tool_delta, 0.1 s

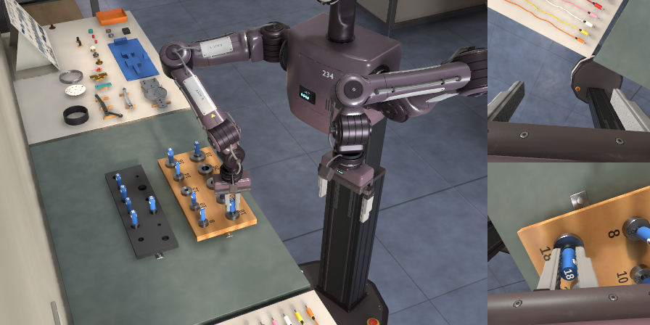R -51 1305 1436, 0 100 0, -99 0 -17, 17. L 215 950 1052, 0 100 0, -70 0 71, 110. Base. Camera 1350, -1 62 79, 100 1 0

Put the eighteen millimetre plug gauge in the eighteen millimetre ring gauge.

R500500502500500500519 L500500500 B500500500
